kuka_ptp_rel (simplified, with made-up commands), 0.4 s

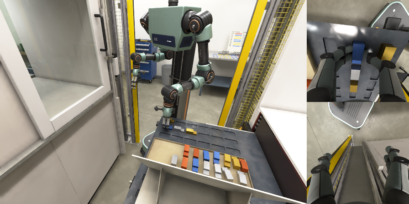R joints -40 -8 137 -6 -96 -37, 206 -222 115, 0 0 -100, 85 52 0, 126, tips 0 -75 146, 12 74 147, -12 74 147. L joints -19 9 109 9 -90 39, 312 277 32, 0 0 -100, -80 -59 0, 20, tips 0 19 145, 12 -18 146, -12 -19 146. Torso joints 846. Base. Camera 833 766 620, -55 -66 -51, -78 63 2

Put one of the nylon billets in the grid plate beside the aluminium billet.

L: PTP_REL {A1 -0.04, A2 0.23, A3 1.10, A4 0.21, A5 -1.03, A6 0.24}
L: GRIP(27.6)
L: SET_thumb({thumb_x 0.0, thumb_y 14.1, thumb_z 3.5})
L: SET_index({index_x 0.0, index_y -12.2, index_z 2.7})
L: SET_middle({middle_x 0.0, middle_y -11.7, middle_z 2.3})
